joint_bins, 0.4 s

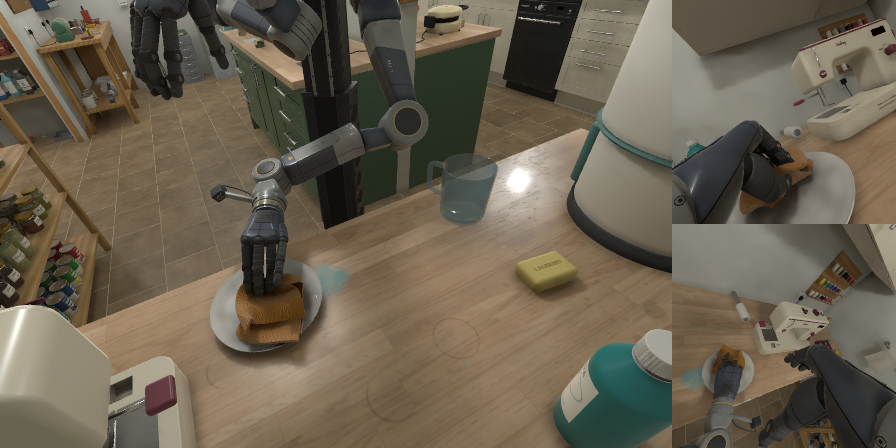R joints -65 82 41 78 -66 -98 0, 518 62 366, 0 0 -100, 100 0 0, 96, tips 15 -12 123, 21 106 124, 4 106 125, -13 107 122, -28 104 102. L joints 24 38 -85 71 -45 -69 111, 640 126 56, 69 12 -72, -62 -41 -67, 5, tips 8 -29 123, 21 -48 125, 4 -51 128, -13 -51 122, -28 -102 103. Torso joints 700. Camera 917 421 487, -70 -31 -65, -33 94 -10

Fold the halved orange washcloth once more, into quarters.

128 128 128 127 128 128 128 255 128 128 128 128 128 128 128 128 128 128 128 128 128 128 128 123 120 126 132 122 114 127 0 128 128 128 128 128 128 128 128 128 128 128 128 128 128 128 128
